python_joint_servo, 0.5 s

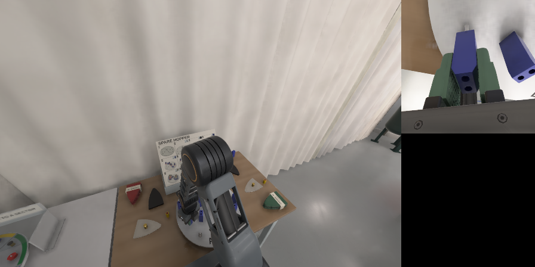R joints -10 27 137 1 15 -17, 356 51 917, 0 0 -100, 43 -90 0, 22. Torso joints 594. Base. Camera 22 132 1643, 78 -33 -54, -39 -92 0
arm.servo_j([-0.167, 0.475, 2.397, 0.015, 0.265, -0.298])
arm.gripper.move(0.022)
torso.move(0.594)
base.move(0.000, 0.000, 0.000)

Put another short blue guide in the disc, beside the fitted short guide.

arm.servo_j([-0.163, 0.522, 2.388, 0.017, 0.225, -0.304])
arm.gripper.move(0.012)
